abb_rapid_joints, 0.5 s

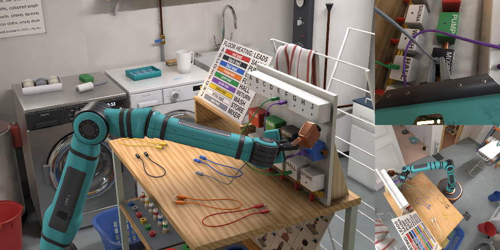R joints 43 17 87 81 70 -26, 804 -411 195, 85 48 -22, 6 34 94, 12. Camera -379 -1627 932, 50 78 -37, 83 -56 -4
MoveAbsJ [43.0,16.6,87.4,81.3,70.2,-26.1], vmax, fine, tool0;
g_MoveTo 12.3;

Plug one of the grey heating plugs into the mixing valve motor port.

MoveAbsJ [43.1,16.1,88.1,81.4,69.4,-26.0], vmax, fine, tool0;
g_MoveTo 27.9;
